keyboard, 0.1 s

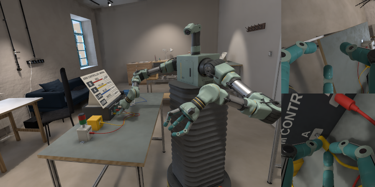R -245 495 1246, -70 70 14, 69 71 -14, 11, tips 0 -19 147, 9 6 143, -9 6 143. L 106 357 653, -78 62 -11, -61 -79 -9, 46, tips 0 31 147, 26 -15 146, -27 -15 146. Base. Camera 546, -2 27 96, 100 9 0

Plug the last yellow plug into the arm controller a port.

R> a2 w1 x11
